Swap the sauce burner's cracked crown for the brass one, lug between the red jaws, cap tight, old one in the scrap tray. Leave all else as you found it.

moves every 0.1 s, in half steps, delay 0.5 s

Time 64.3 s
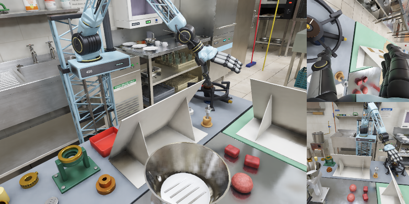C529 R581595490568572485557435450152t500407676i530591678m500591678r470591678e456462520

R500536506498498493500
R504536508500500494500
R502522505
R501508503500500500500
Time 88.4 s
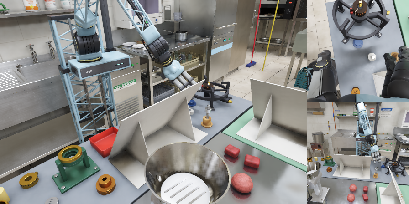C529 R533613499545586525548500412152t500407676i530619662m500591678r470620661e434461501

R507514505498498499500t500510499m500490500
R509516505t500509499m500490499
R511518506498498499500t500508499m500490499
R513520507t500507500m500490500
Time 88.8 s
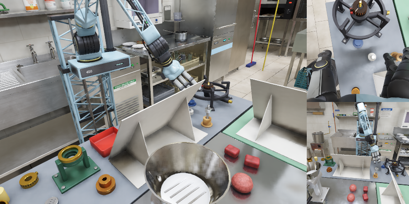C529 R533613499545586525548500412152t500410677i530624657m500588678r470621661e434461501

R513522507498498499500t500506500m500490500
R513522507498498499500t500507499m500489500
R512522508498496499500t500507499m500489500
R514522509t500508500m500489500
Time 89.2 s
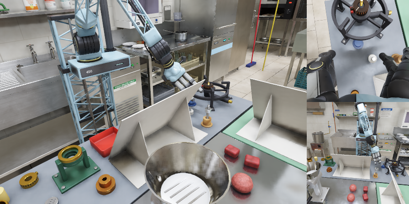C529 R534616500544586525550499413130t500422676i530624657m500575678r470619662e436463499

R514522507498498499500t500508500m500489500
R512522508498498499500t500509500m500488500
R510522508498498499500t500509500m500488500
R511520506498498499500t500509500m500488500
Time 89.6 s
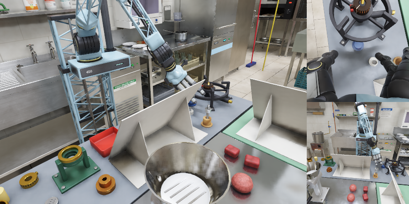C529 R537621502544586524551498414109t500429676i530624657m500562678r470619662e440466496

R511518506498498499500t500509500m500490500
R509514505498498499500t500509500m500495500
R508512503t500509500m500497500
R506508502t500510500m500498500
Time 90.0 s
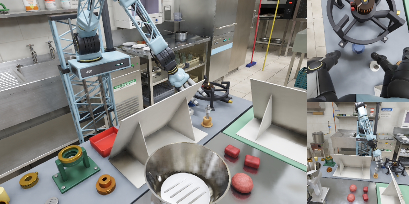C529 R540626503544587524553497415086t500438676i530624657m500548678r470619662e443470494

R502504501t500511500
Rt500503499m500494499
Rt500511498i500496504m500481495r500503498
Rt500502500i500501500m500501500r500505495
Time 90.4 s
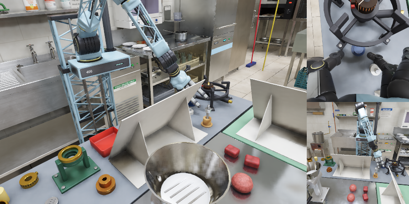C529 R542630505544587524554496416066t500448676i530624657m500538678r470619662e446474492

R502504501t500504500m500506501r500505495
R505510504t500501501
R509518505m500504501
R511522506
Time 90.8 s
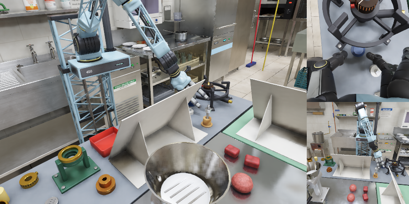C529 R542631505544587524554496416053t500457676i530624657m500533677r470619662e447475492

R513524505
R513524505
R511520504t500501500m500498500
R507516505t500505499i500500499m500492498r500498502
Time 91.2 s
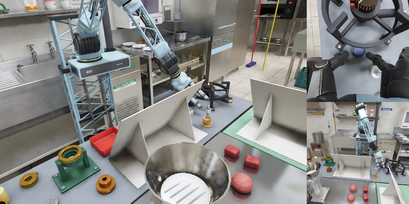C529 R543632505544587524554496416050t500462676i530623658m500535678r470624657e448475491

R505510504t500501500i500501498m500498500r500501500
Rt500501500i500503497m500501500
R500500500i500503497m500503501
Rt500501500i500505496m500499500
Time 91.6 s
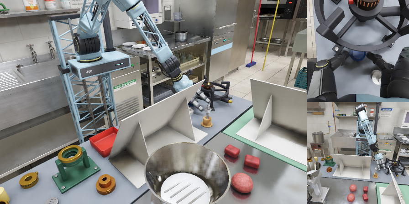C529 R546637506544587524554496416050t500462676i530623658m500536678r470624657e451480489

Rt500504500m500496500
R500502500t500505500
Rm500496500
Rt500505500m500501500
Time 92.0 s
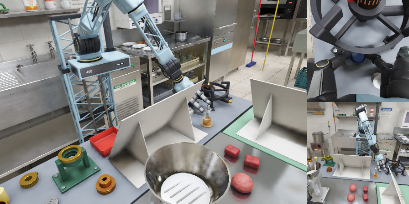C529 R547639507544587524554496416046t500464676i530620661m500533678r470625656e453482488

hold
Rt500501500m500499500
Rt500507498i500499500m500486497r500497502
Rt500515495i500496503m500474492r500493506
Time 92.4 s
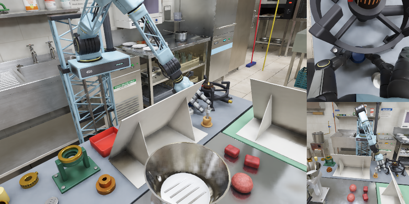C529 R547639507544587524554496416040t500467676i530623659m500531678r470625656e453482488

Rt500513496i500492506m500478493r500493506
Rt500515495i500493505m500474491r500492506
Rt500518494i500496503m500469488r500492506
Rt500521492i500499501m500465485r500492506
Rt500525490m500459481r500492505
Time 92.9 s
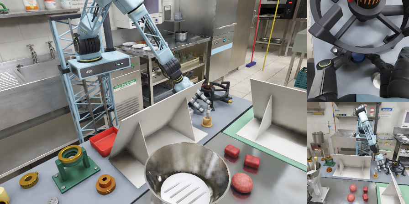C529 R547639507544587524554496416036t500471675i530621661m500530678r470623658e453482488

R494492498t500527489i500501499m500455478r500492505
R486482493t500527489r500492505
R477470487r500492505
R467462484t500526489i500497502r500492504
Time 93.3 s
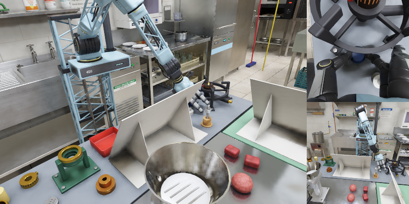C529 R547639507544587524554495416034t500472675i530607671m500530678r470614666e453482488

R457462485500504500500i500495503m500454477r500495502
R449466488500508500500
R439480499500518500500i500498501r500497501
R432494512502528501500i500498501
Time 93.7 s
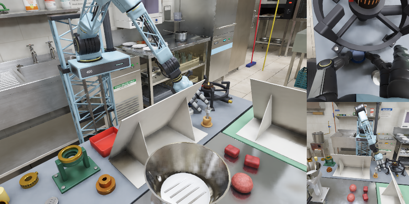C529 R545637506544587524554496416033t500473675i530608670m500530678r470604672e451481488

R427502519502534501500
R430506517500534500500
R446516515500526500500i500498501e446528449
R464526511500516500500e471538451
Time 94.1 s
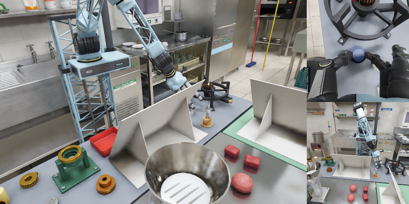C529 R535630503545587521550495414033t500474674i530604673m500530679r470597675e442473489

R483530507500508500500e490538462
R495528502t500525490i500498501e500534470
R498524499e504530478
R500522500e505526480
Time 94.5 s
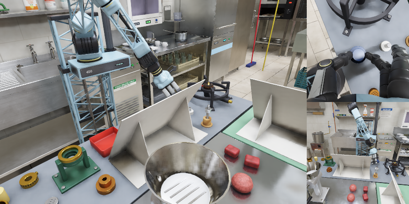C529 R520630506549587510528495404033t500474674i530602673m500530679r470595676e427473481

R500514500e504516489
Re501506496
hold
hold
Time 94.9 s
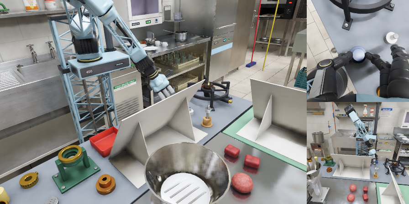C529 R517637507549587507523495403033t500474674i530600674m500530679r470595676e423481472

R500502500t500514495i500499500m500472490
Rt500501500i500499500m500497500
R500500500t500499500i500501500m500501500
hold
Rt500499500m500501500
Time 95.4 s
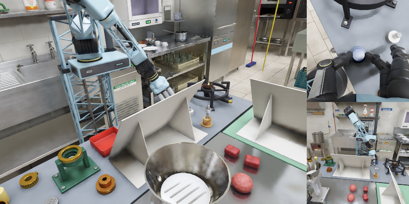C529 R517639507549587507523495403033t500474674i530600675m500530679r470595676e424485470

Ri500499500m500502500
Rt500496500m500505500
Rt500488500i500512493m500507499r500511494
Rt500487501i500519488m500507500r500515492
Ri500518487m500504500r500522486
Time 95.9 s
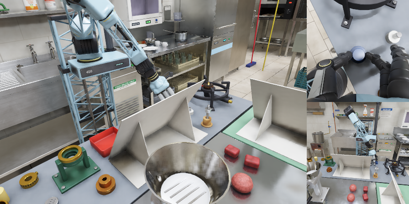C529 R517639507549587507523495403036t500472675i530601674m500531679r470595676e424485470

Rt500495501i500511491m500502500r500516489
Ri500509492r500512491
Ri500509492r500507494
Rt500499500i500509492r500505496
R500490500t500497500i500505496m500502500
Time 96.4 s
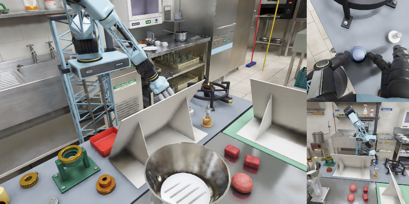C529 R517639507549587507523495403051t500463675i530610669m500538678r470604671e424485470

R500470500t500496500i500505496
R503448503494496500500i500502498m500502500
R509434505478488503500t500495500m500505500e515416584
R515430505464482504500t500499500i500501499m500501500e524412600
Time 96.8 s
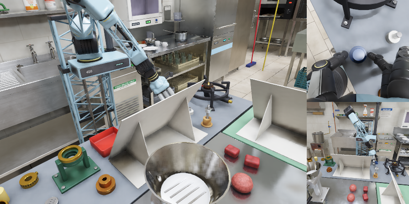C529 R517639507549587507523495403057t500459676i530620661m500540678r470621659e424485470

R521432507456476505500t500496500m500504500e529422604
R521436507449472507500t500499500m500501500e531434603
R516448508455476507500t500495500m500505500
R513464507466484505500t500493500m500507500
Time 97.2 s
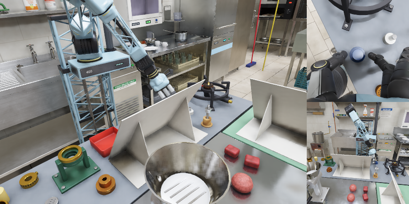C529 R518633507549587506524494403062t500456676i530624657m500541678r470624657e423478476

R508480503482492502500t500490500m500510500
R503494499494496500500t500489500m500511500
Rt500490500m500510500
Rt500493500
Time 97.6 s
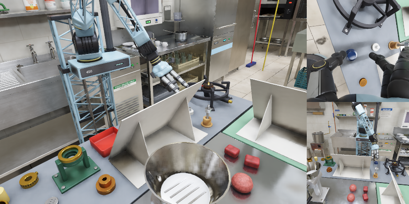C529 R521619508547587487540466415068t500453676i530623658m500545678r470624657e428461496

hold
Rt500497500
Rt500492502i500496503m500506501r500494505
Rt500484503i500488510m500513502r500483513
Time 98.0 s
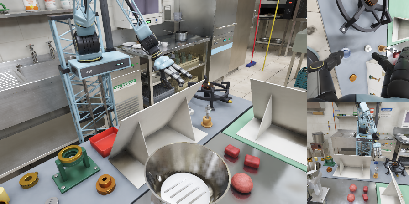C529 R523614508547585478548454425087t500444676i530623658m500554678r470624657e431457506

Rt500477501i500479514m500523500r500472518
Rt500479499i500475514m500523499r500473516
Rm500516498r500482509
Ri500489505
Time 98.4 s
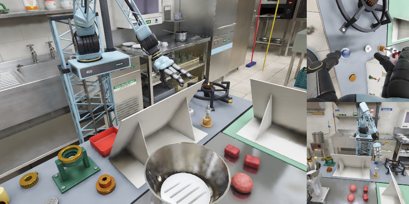C529 R523614508547585478548454425099t500438676i530623658m500560678r470624657e431457506

Rt500495498
Rt500496499
R504498501498496499500t500501499i500497500m500498500r500497500
R520490505496486499500t500506500i500493500m500494500r500493500
